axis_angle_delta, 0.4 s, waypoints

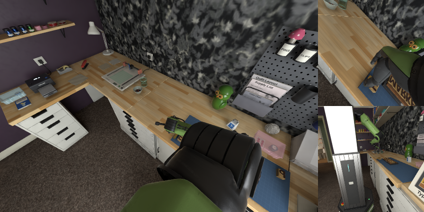R 313 -418 859, -1 4 -100, 37 -93 -4, 38, tips 15 10 125, 16 82 126, 6 43 73, -10 40 65. Base. Head -48 50. Camera 101 -58 1582, 43 -48 -77, -74 -67 0

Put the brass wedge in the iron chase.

position: -3.4 -1.4 1.3; rotation: -0.16 -0.01 -0.99 12.7; gripper: 4.1; thumb: 0.0 -0.2 0.0; index: 0.0 0.4 0.0; middle: 0.0 0.0 0.1; ring: 0.0 0.0 0.1
base: 0.0 0.0 0.0
